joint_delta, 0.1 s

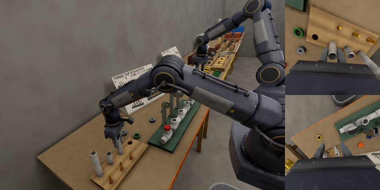R joints 22 22 -2 91 -20 60 6, 444 -422 242, 0 0 -100, 36 93 0, 52. L joints 4 64 -12 54 -10 59 11, 633 293 92, 0 0 -100, -26 97 0, 28. Torso joints 593. Base. Camera 182 667 628, 53 -72 -45, -83 -55 -9

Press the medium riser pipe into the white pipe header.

L500500500500500500500486 B500500500
